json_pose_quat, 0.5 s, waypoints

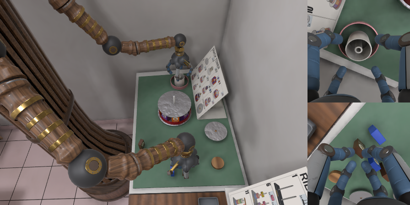R 662 -312 117, 1 -1 -100, -3 100 -1, 28, tips 0 -26 178, 22 0 178, 0 22 177, -22 0 178. L 684 375 117, 0 0 -100, -25 -97 0, 102, tips 0 61 179, 61 0 179, 0 -60 179, -61 0 179. Base. Camera 602 -698 1195, -8 60 -79, 100 0 -9
{"right": {"position": [0.662, -0.312, 0.117], "rotation": [0.005, -0.016, 1.000, -0.003], "gripper": 0.028, "thumb": [0.000, -0.026, 0.178], "index": [0.022, 0.000, 0.178], "middle": [0.000, 0.022, 0.177], "ring": [-0.022, 0.000, 0.178]}, "left": {"position": [0.684, 0.375, 0.117], "rotation": [0.000, -0.992, 0.125, -0.001], "gripper": 0.102, "thumb": [0.000, 0.061, 0.179], "index": [0.061, 0.000, 0.179], "middle": [0.000, -0.060, 0.179], "ring": [-0.061, 0.000, 0.179]}, "base": [0.000, 0.000, 0.000]}

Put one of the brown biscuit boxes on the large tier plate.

{"right": {"gripper": 0.010, "thumb": [0.000, -0.016, 0.174], "index": [0.008, 0.000, 0.171], "middle": [0.000, 0.009, 0.171], "ring": [-0.008, 0.000, 0.171]}, "left": {"position": [0.684, 0.376, 0.096], "thumb": [0.000, 0.062, 0.179], "index": [0.061, -0.001, 0.179], "middle": [0.000, -0.061, 0.179], "ring": [-0.062, 0.000, 0.179]}}
